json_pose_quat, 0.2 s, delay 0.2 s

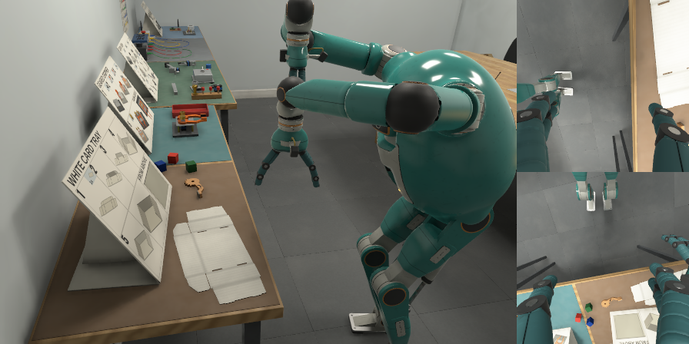R 439 25 281, 0 0 -100, -1 100 0, 126, tips 0 -75 146, 12 74 147, -12 74 147. L 471 224 122, 0 -1 -100, 100 -1 0, 126, tips 0 75 145, 12 -74 147, -12 -74 147. Base. Camera 597 1131 629, -5 -88 -47, -100 5 2
{"right": {"position": [0.439, 0.025, 0.281], "rotation": [0.001, -0.004, 1.000, 0.000], "gripper": 0.126, "thumb": [0.000, -0.075, 0.146], "index": [0.012, 0.074, 0.147], "middle": [-0.012, 0.074, 0.147]}, "left": {"position": [0.471, 0.224, 0.122], "rotation": [0.002, 0.711, 0.703, -0.005], "gripper": 0.126, "thumb": [0.000, 0.075, 0.145], "index": [0.012, -0.074, 0.147], "middle": [-0.012, -0.074, 0.147]}, "base": [0.000, 0.000, 0.000]}

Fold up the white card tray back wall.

{"right": {"position": [0.449, 0.024, 0.211], "rotation": [-0.001, -0.033, 0.999, 0.001]}, "left": {"position": [0.470, 0.223, 0.122], "rotation": [0.005, 0.708, 0.706, -0.002], "gripper": 0.106, "thumb": [0.000, 0.062, 0.146], "index": [0.012, -0.060, 0.147], "middle": [-0.012, -0.060, 0.147]}}
